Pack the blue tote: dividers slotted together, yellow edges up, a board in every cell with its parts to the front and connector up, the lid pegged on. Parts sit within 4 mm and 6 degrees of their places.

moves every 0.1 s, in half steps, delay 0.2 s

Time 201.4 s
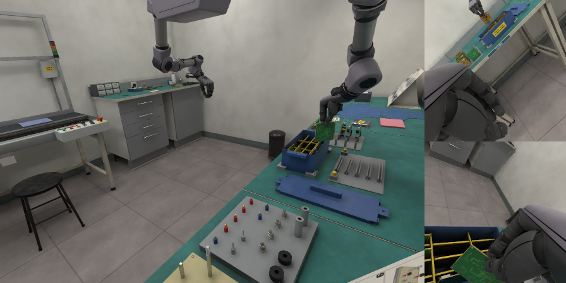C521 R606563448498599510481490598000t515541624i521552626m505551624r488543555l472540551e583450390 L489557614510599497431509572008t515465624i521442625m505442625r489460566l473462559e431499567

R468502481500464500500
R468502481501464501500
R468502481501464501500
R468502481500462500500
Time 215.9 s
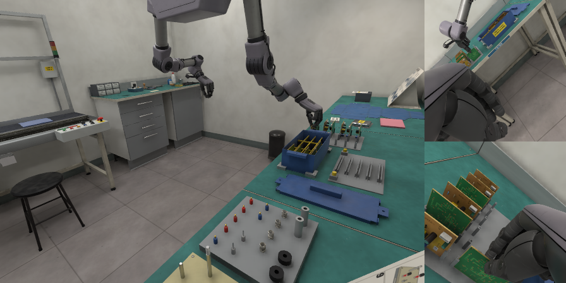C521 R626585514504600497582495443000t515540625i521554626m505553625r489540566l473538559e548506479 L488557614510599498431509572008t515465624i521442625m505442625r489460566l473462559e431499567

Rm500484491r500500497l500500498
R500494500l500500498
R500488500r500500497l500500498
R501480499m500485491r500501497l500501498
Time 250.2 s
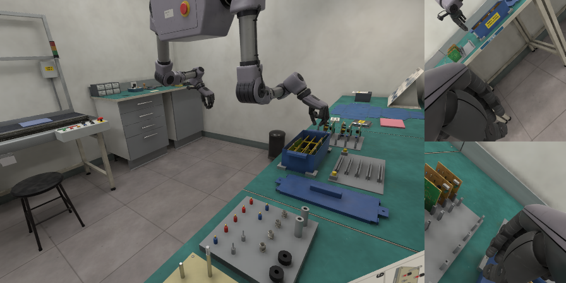C521 R622576492505600496583493445010t515535625i522559626m505559625r489540566l473538560e535529453 L488576614510599498431509572008t515465624i521442625m505442625r489460566l473462559e431518567

R576498562m500501500
R575496561501502501500
R575494558t501499500i500501500
R576494559
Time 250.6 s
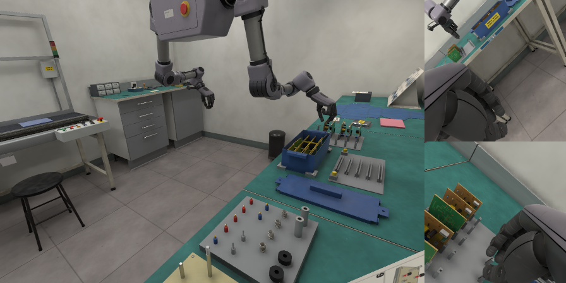C521 R638576505505600496583494444011t514534625i522560626m505560625r489540566l473538560e549527467 L488576614510599498431509572008t515465624i521442625m505442625r489460566l473462559e431518567

R572496558501502499500m500501500
R562500554
R545510540
R525522524
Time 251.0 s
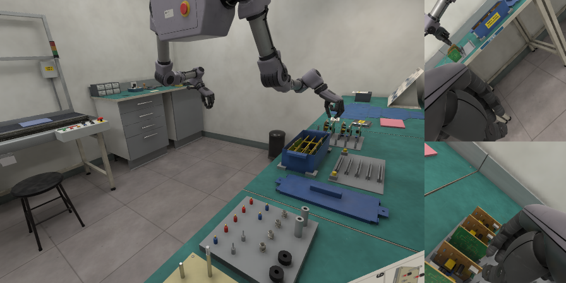C521 R652576517504600496582495443013t515533625i522561626m505561626r489540566l473538560e564519481 L489576614510599498431509572008t515465624i521442625m505442625r489460566l473462559e431518567

R506528506500500500500
R499526501
R499514501
hold
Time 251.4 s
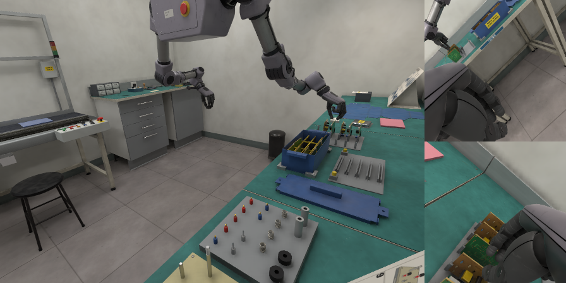C521 R657580521504600496582495443013t515533625i522561626m505561626r489540566l473538560e571513489 L488576614510599498431509572008t515465624i521442625m505442625r489460566l473462559e431518567

hold
hold
R501504499
R501506499
R500510500
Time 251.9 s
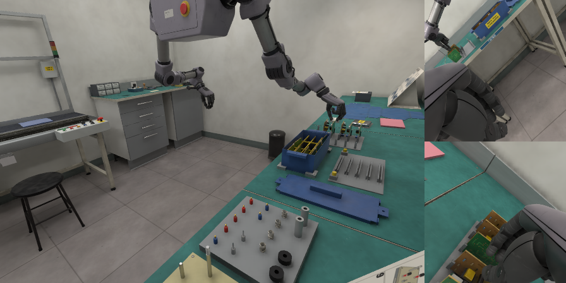C521 R657581521504600497582495443013t515533625i522561626m505561626r489540566l473538560e571512490 L488576614510599497431509572008t515465624i521442625m505442625r489460566l473462559e431518567

R499512501
R499514501
R501514501
R501510501
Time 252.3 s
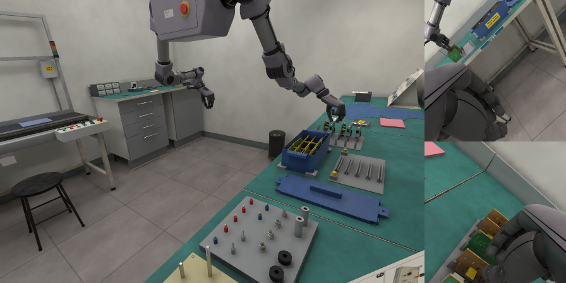C521 R657583521504600496582495443013t515533625i522561626m505561626r489540566l473538560e571512491 L488576614510599498431509572008t515465624i521442625m505442625r489460566l473462559e431518567

R500506500
hold
hold
hold
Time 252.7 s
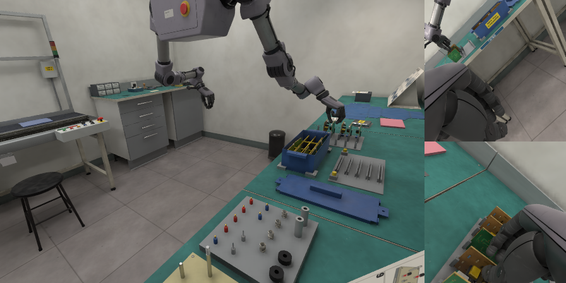C521 R657585521504600497582495443013t515533625i522561626m505561626r489540566l473538560e572510492 L488576614510599498431509572008t515465624i521442625m505442625r489460566l473462559e431518567

Rt500503500i500497500m500498500
Rt500506500i499494500m500494500
hold
Rt500506500i499493500m500494500
Rt500505500i499494500m500494500
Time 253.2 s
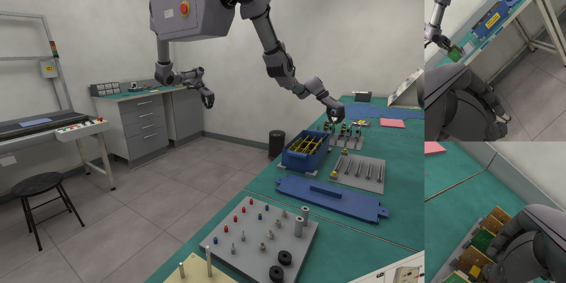C521 R657585521504600497582495443006t515536625i521558626m505558626r489540566l473538560e572511492 L488576614510599498431509572008t515465624i521442625m505442625r489460566l473462559e431518567

Rt500505499i500496499m500497499
Rt502518493i499490496m500492496r500500498l500500498
R499502501t504530485i499484492m500487492r500500497
Rt505536479i499483490m500485490l500500497
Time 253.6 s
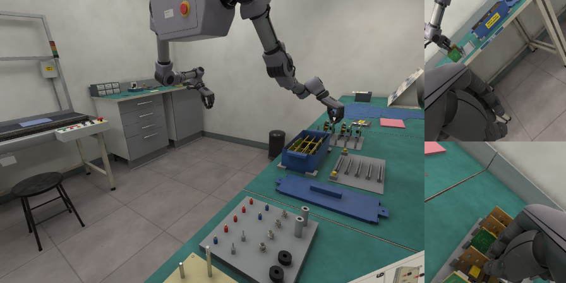C521 R657585521504600497582495443000t515539625i521553626m505553626r489540566l473538560e572511492 L488576614510599498431509572008t515465624i521442625m505442625r489460566l473462559e431518567

Rt505535480m500486491r500500497
R500498500t505535481i498479490m500483491r500500497l500500498
R500494500l500500498
R500490500r500500497l500500498
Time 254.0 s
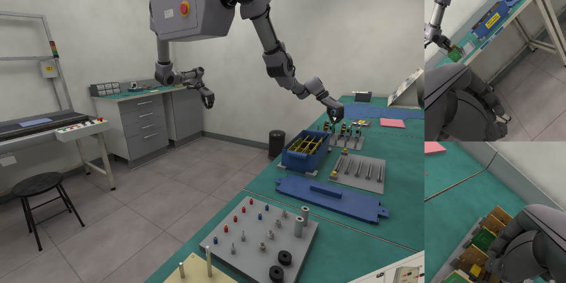C521 R657585521504600496582494443000t515543624i521553625m505552624r489540562l473538557e572510492 L488576614510599497431509572008t515465624i521442625m505442625r489460566l473462559e431518567

R501482501
R501474501t506535481r500501497l500501498
R500470500
R500470500
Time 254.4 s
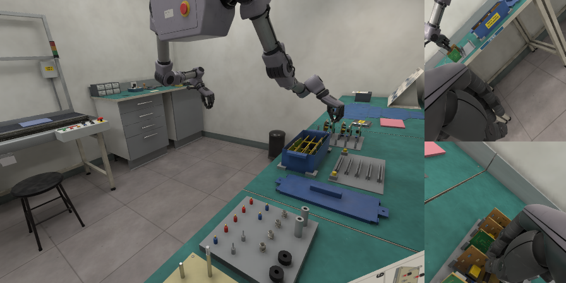C521 R657583521504600496582494443000t515542624i521552626m505552625r489540559l473538554e572511491 L488576614510599497431509572008t515465624i521442625m505442625r489460566l473462559e431518567

R500468500r500501498l500501498
R500462500
R500454500
R500448500
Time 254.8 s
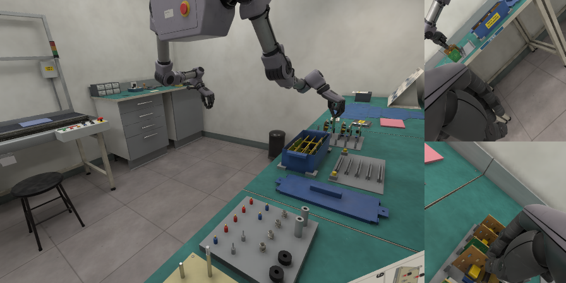C521 R657576521504600497582494443000t515542624i521552626m505551625r488542557l472539552e570513489 L488576614510599497431509572008t515465624i521442625m505442625r489460566l473462559e431518567

R497448497
R491450492
R471466475
R450484460
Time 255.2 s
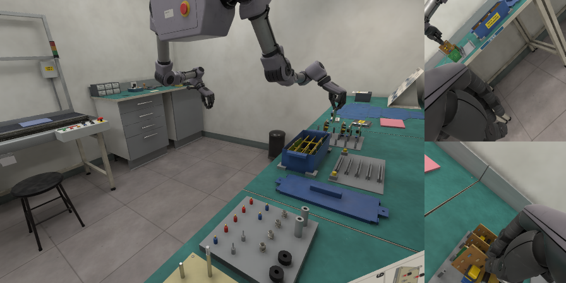C521 R657566521505600497582494443000t515542624i521552626m505551625r488542556l472539551e569515487 L488576614510599497431509572008t515465624i521442625m505442625r489460566l473462559e431518567

R431500448
R427504446499500499500
R425502445
R427502446
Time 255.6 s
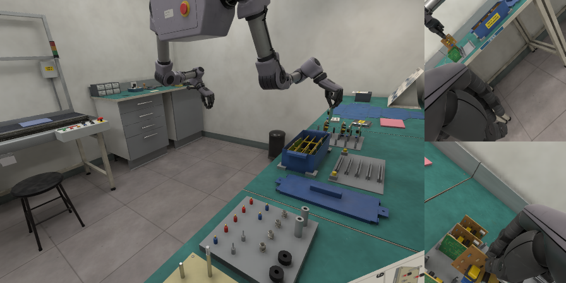C521 R646562512505600497582494443000t515542624i521552626m505551625r488542556l472539551e561521478 L488576614510599497431509572008t515465624i521442625m505442625r489460566l473462559e431518567

R427502444
R427502444499502499500
R424502444
R427504446
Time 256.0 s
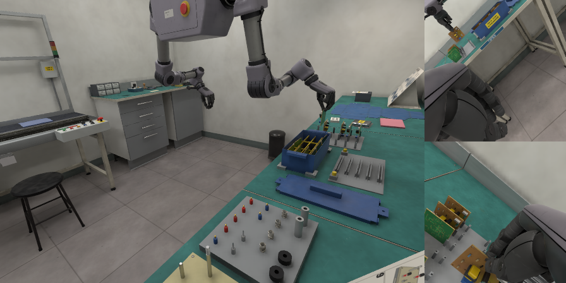C521 R631562501506600496582493443000t515542624i521552626m505551625r488542556l472539551e547527466 L489576614510599497431509572008t515465624i521442625m505442625r489460566l473462559e431518567

R425504445
R428504445497500500500
R431504448
R437504450
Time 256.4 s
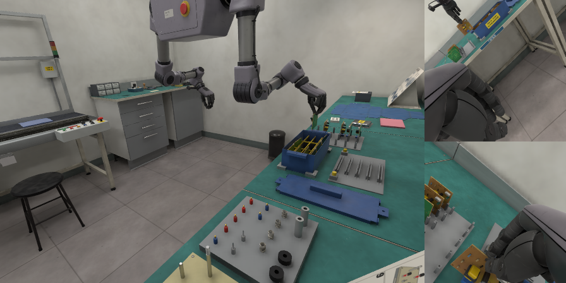C521 R615563490507600496581492443000t515542624i521552626m505551625r488542556l472539551e532529455 L488576614510599497431509572008t515465624i521442625m505442625r489460566l473462559e431518567

R454502464
R471500478
hold
R496500499
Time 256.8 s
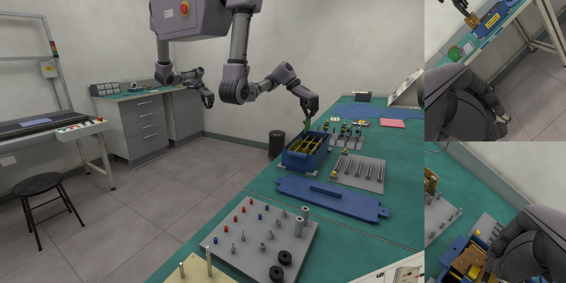C521 R604564481507600495582492443000t515542624i521552626m505551625r488542556l472539551e519527446 L488576614510599497431509572008t515465624i521442625m505442625r489460566l473462559e431518567

hold
hold
R500504500497496500500
R500508503494494503500
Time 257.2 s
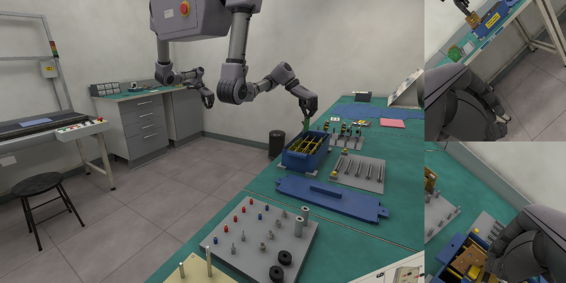C521 R603563480507600495581492443000t515542624i521552626m505551625r488542556l472539551e517527445 L488576614510599498431509572008t515465624i521442625m505442625r489460566l473462559e431518567

R499516504
R500522506497496503500
R500526503
R500526500t507535481r500501500l500501499
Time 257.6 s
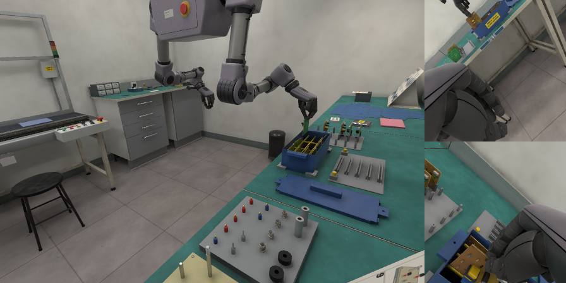C521 R603566481505600492583491445000t515542624i521552626m505551625r488542556l472539551e517527446 L488576614510599498431509572008t515465624i521442625m505442625r489460566l473462559e431518567

R501528499
R500528500
R500530500
R500528500
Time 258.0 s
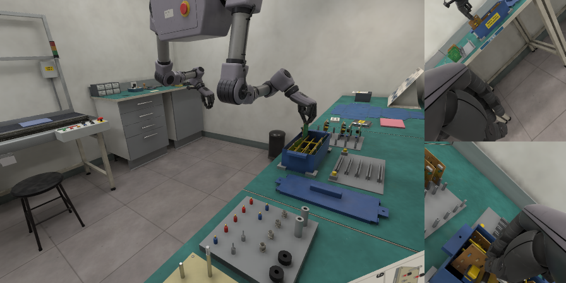C521 R603572481505600492584492446000t515542624i521552626m505551625r488543556l472540551e517527445 L488576614510599498431509572008t515465624i521442625m505442625r489460566l473462559e431518567

R500528500
R501524501
R501518501
R500512500
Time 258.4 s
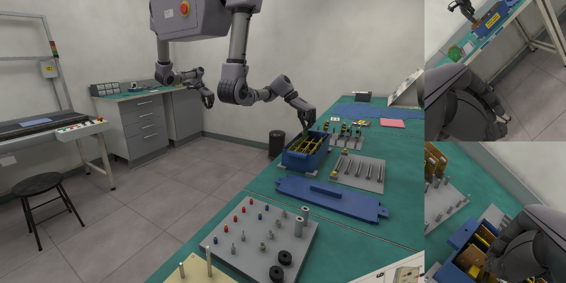C521 R603577481505600492584492446000t515542624i521552626m505551625r488543556l472540551e517527445 L488576614510599498431509572008t515465624i521442625m505442625r489460566l473462559e431518567

hold
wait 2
R500502500
R500506497
R500512497
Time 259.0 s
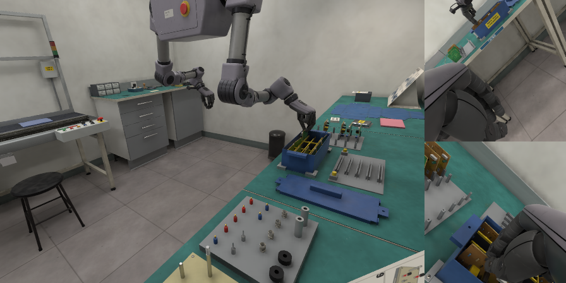C521 R603579481505600492584492446000t515542624i521552626m505551625r488543556l472540551e517527445 L488576614510599498431509572008t515465624i521442625m505442625r489460566l473462559e431518567

R499514499500498500500
R499516501
R497516500500498500500
R499516499500498500500
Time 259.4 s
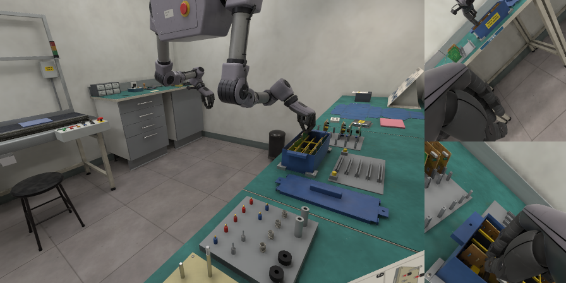C521 R603582481505600492584492447000t515542624i521552626m505551625r488543556l472540551e518527445 L488576614510599497431509572008t515465624i521442625m505442625r489460566l473462559e431518567

R500514497500498500500
R501510499
R501506499
hold
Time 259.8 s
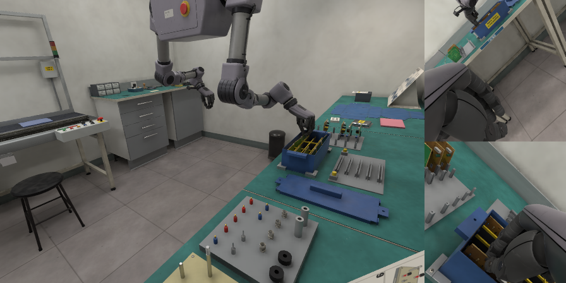C521 R602585481505600492585492448000t515542624i521552626m505551625r488543556l472540551e518527444 L488576614510599498431509572008t515465624i521442625m505442625r489460566l473462559e431518567

R500502500
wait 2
Rt503519493i499489496m500492496
Rt501500500i500499500m500499500
Rt500499500i500501500m500501500
R500504500
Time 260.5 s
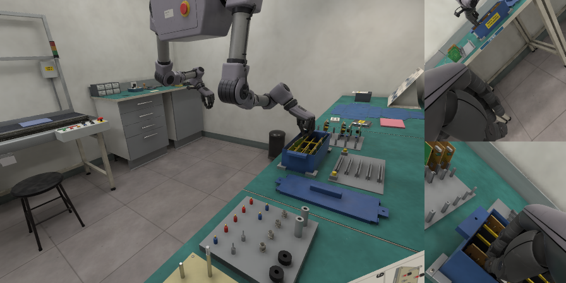C521 R603586480505600492585491448000t515541624i521553626m505551625r488543556l472540551e518527444 L488576614510599497431509572008t515465624i521442625m505442625r489460566l473462559e431518567

Rt500500499i500501499m500501499
Rm500501499
Rt500496500i501505500m500505500
R499500501t500495500i501505499m500505500r500498504l500499504
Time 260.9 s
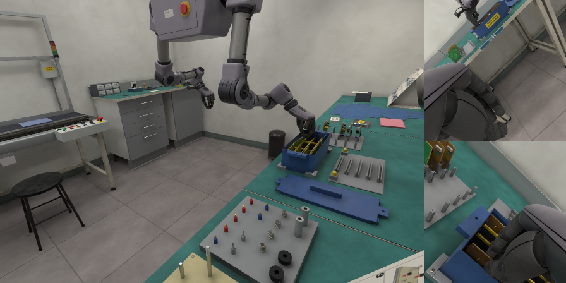C521 R603586480505600492585492448000t515539624i521555626m505553625r488543556l472540551e518527444 L488576614510599497431509572008t515465624i521442625m505442625r489460566l473462559e431518567

Rt500494500r500497506
Rt499494501i500501500m500501500r500498508l500499504
Rt499493501i500499500l500499504
Rt499493502r500500504l500499504
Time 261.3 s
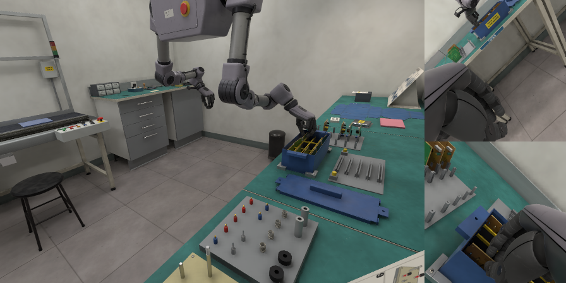C521 R603586480505600492585492448005t516539623i522559625m505558625r489540560l472539554e518527444 L489576614510599497431509572008t515465624i521442625m505442625r489460566l473462559e431518567

R497502500t499493502l500499504
Rt499492502i500499500
Rt499492502r500500501
hold
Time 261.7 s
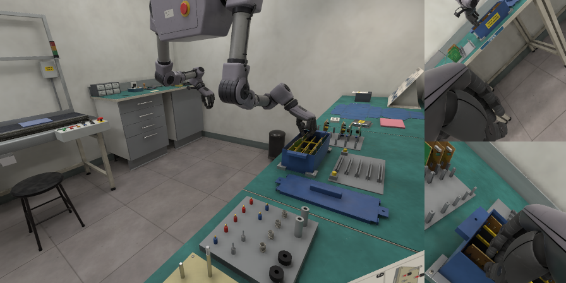C521 R603586480505600492585491448006t515537624i521558625m505558625r489540565l473538559e518527444 L489576614510599497431509572008t515465624i521442625m505442625r489460566l473462559e431518567

hold
R494498503t499492502
R494494503
R497486503
R497482500
R488482489
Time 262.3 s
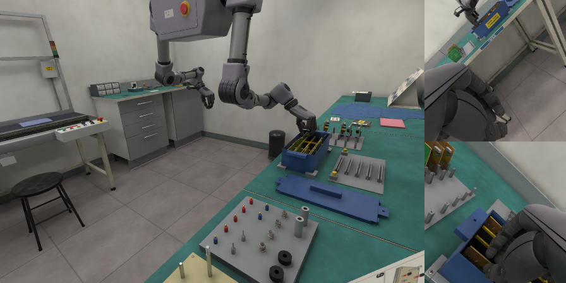C521 R603585480505600492585491448008t515535625i521557625m505558625r489540566l473538559e518527444 L489576614510599497431509572008t515465624i521442625m505442625r489460566l473462559e431518567

R478486476503500500500t500497500
R465494461504502501500t500499500
R458498451504504501500t500501500
R454500444504504501500t500502500
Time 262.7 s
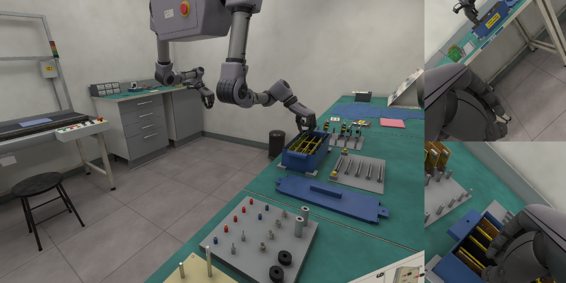C521 R601581478505600493585492448012t514531625i521557625m505558625r489540566l473538559e515526442 L489576614510599497431509572008t515465624i521442625m505442625r489460566l473462559e431518567

R454502447506504500500t500502500
R462506458504504501500t500503499
R474510472t500503499
R487508488501502501500
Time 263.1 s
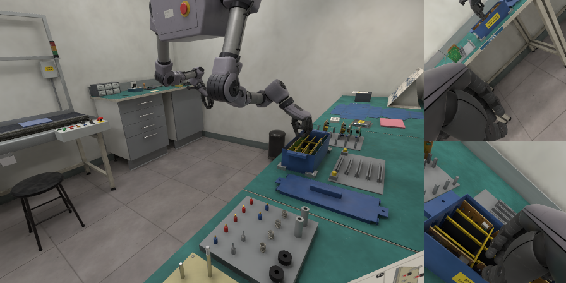C521 R592581468504600496584494445010t515533625i521557625m505558625r489540566l473538559e507521431 L488576614510599497431509572008t515465624i521442625m505442625r489460566l473462559e431518567

hold
hold
hold
R501500499503500503500
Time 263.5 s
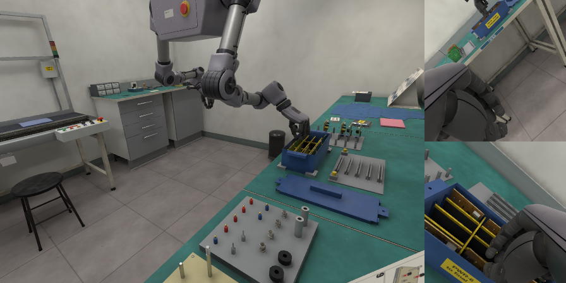C521 R588583464503600498583496444005t515537624i521557625m505558625r489540566l473538559e504519428 L489576614510599497431509572008t515465624i521442625m505442625r489460566l473462559e431518567

R501502499506498508500t500498501
R504504496512498517500t500497501
R504504496515498522500
R506504497516498524500
R504506498512498520500
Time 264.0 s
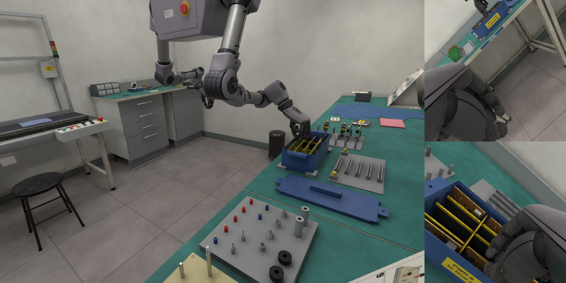C521 R589583464498600502583503444005t515537624i521557625m505558625r489540566l473538559e507519425 L488576614510599497431509572008t515465624i521442625m505442625r489460566l473462559e431518567

R503506497507498513500
R501508499t499497501
R501508499
R503508500
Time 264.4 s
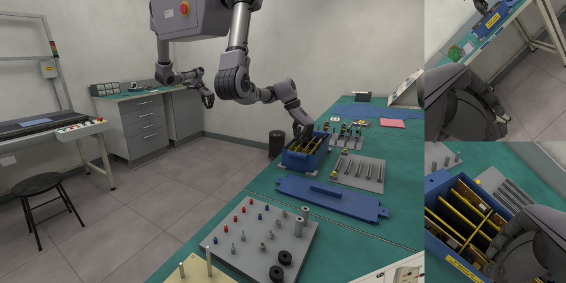C521 R589584464484598510582519447006t515536624i521557625m505558625r489540566l473538559e515518418 L489576614510599497431509572008t515465624i521442625m505442625r489460566l473462559e431518567

R501506499
hold
R499504499t500498500
hold
